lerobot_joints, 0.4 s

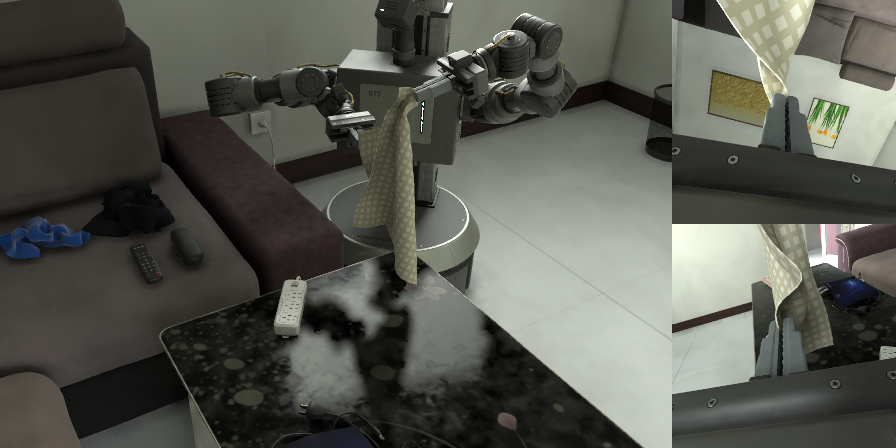R joints 102 26 -74 125 -55 -52 -43, 569 8 311, 81 58 -11, 58 -81 1, 2. L joints 116 25 -59 51 -64 15 82, 721 146 513, 61 -76 -24, 78 63 -3, 2. Torso joints 211. Camera 2007 321 1026, -82 -22 -53, -26 97 0
{"right_j1.pos": 102.3, "right_j2.pos": 25.6, "right_j3.pos": -74.0, "right_j4.pos": 125.2, "right_j5.pos": -54.9, "right_j6.pos": -52.1, "right_j7.pos": -43.5, "right_grip.pos": 2, "left_j1.pos": 116.1, "left_j2.pos": 25.2, "left_j3.pos": -58.6, "left_j4.pos": 50.6, "left_j5.pos": -63.9, "left_j6.pos": 14.9, "left_j7.pos": 82.5, "left_grip.pos": 2, "t1.pos": 211.2}

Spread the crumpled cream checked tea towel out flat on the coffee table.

{"right_j1.pos": 114.6, "right_j2.pos": 27.6, "right_j3.pos": -73.9, "right_j4.pos": 116.7, "right_j5.pos": -66.1, "right_j6.pos": -30.8, "right_j7.pos": -43.5, "right_grip.pos": 0, "left_j1.pos": 111.8, "left_j2.pos": 23.7, "left_j3.pos": -56.3, "left_j4.pos": 52.4, "left_j5.pos": -57.6, "left_j6.pos": -0.5, "left_j7.pos": 95.6, "left_grip.pos": 0, "t1.pos": 211.0}
